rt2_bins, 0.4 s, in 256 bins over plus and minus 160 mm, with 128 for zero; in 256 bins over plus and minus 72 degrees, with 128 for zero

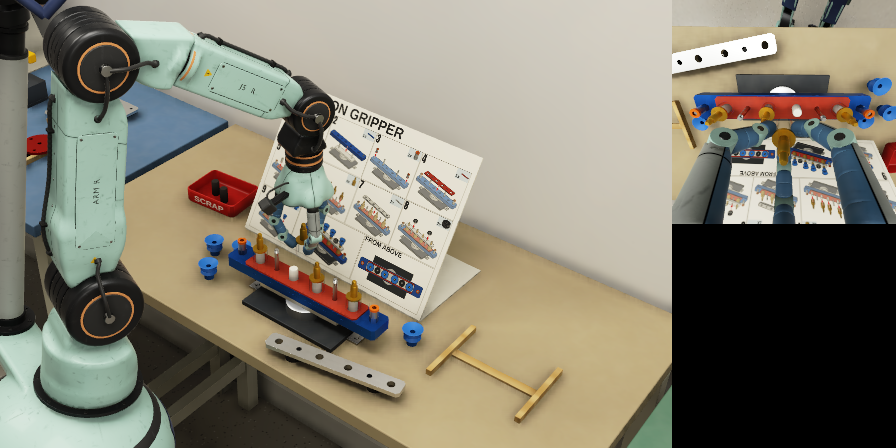R 317 -32 1004, 0 0 -100, 24 97 0, 20, tips 0 -18 146, 16 9 146, -15 9 146. Base. Camera -428 -1112 1966, 49 65 -58, 81 -59 2

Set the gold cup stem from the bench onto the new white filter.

0 125 143 102 128 128 128 245 128 128 128 128 128 128 128 128 128 128 128 128
